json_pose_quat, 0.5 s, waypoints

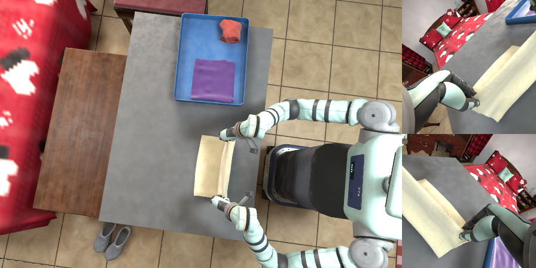R 583 -100 939, -12 8 -99, 99 10 -11, 0, tips 12 30 106, 16 43 105, 3 42 107. L 582 135 939, -11 -9 -99, -99 9 10, 2, tips 13 -27 105, 19 -41 105, 4 -41 106. Base. Camera 674 21 2034, 2 -12 -99, -99 -13 0
{"right": {"position": [0.583, -0.100, 0.939], "rotation": [0.071, -0.673, -0.737, 0.010], "gripper": 0.000, "thumb": [0.012, 0.030, 0.106], "index": [0.016, 0.043, 0.105], "middle": [0.003, 0.042, 0.107]}, "left": {"position": [0.582, 0.135, 0.939], "rotation": [0.072, 0.673, -0.736, -0.005], "gripper": 0.002, "thumb": [0.013, -0.027, 0.105], "index": [0.019, -0.041, 0.105], "middle": [0.004, -0.041, 0.106]}, "base": [0.000, 0.000, 0.000]}

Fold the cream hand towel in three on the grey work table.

{"right": {"position": [0.531, -0.100, 0.951], "rotation": [0.062, -0.670, -0.740, 0.002], "thumb": [0.014, 0.049, 0.100], "index": [0.017, 0.034, 0.102], "middle": [0.004, 0.034, 0.103]}, "left": {"position": [0.530, 0.135, 0.951], "rotation": [0.065, 0.673, -0.737, -0.001], "gripper": 0.000, "thumb": [0.014, -0.044, 0.100], "index": [0.017, -0.031, 0.101], "middle": [0.004, -0.036, 0.103]}, "base": [-0.001, 0.000, 0.000]}
